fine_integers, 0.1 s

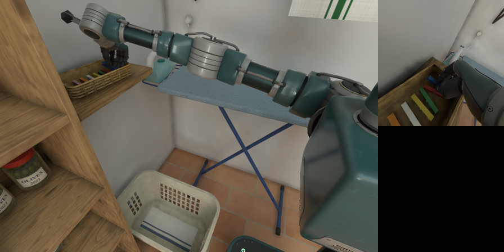R 800 -216 1040, 32 -3 -95, 21 -97 10, 5, tips 15 36 124, 21 56 125, 3 55 125, -12 51 121, -27 52 109. Camera 221 311 1320, 33 -70 -63, -91 -42 0
80032,-21565,104007,30176,3428,4955,513,1462,3550,12408,2133,5624,12529,317,5503,12549,-1245,5061,12095,-2727,5218,10897

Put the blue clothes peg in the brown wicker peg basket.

80031,-21580,103998,30180,3426,4957,0,1412,3900,12308,2133,5374,12479,367,5352,12549,-1234,5075,12113,-2720,5215,10898
